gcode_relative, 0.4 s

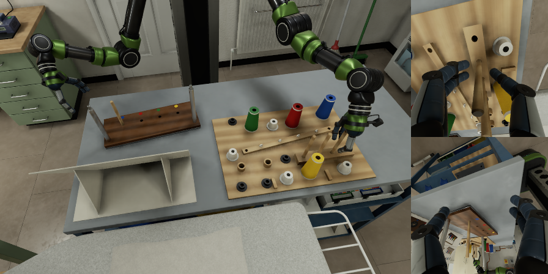R 346 -602 96, 14 39 -91, -94 33 0, 110, tips 0 -65 146, 12 62 147, -12 63 147. L 814 338 94, 0 0 -100, 94 -34 0, 36, tips 0 27 146, 12 -26 147, -12 -26 147. Base. Camera 1207 -209 813, -59 10 -80, 21 98 -4

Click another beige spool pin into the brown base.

T1 G91 G1 X0.0 Y0.0 Z0.0 A0.0 B0.0 C0.0 S110.3
T2 G91 G1 X0.4 Y-2.2 Z-0.9 A0.0 B0.0 C0.0 S20.1
T2 M100 (thumb) 0.0 -9.9 0.0
T2 M100 (index) 0.0 8.8 0.0
T2 M100 (middle) 0.0 8.0 0.0
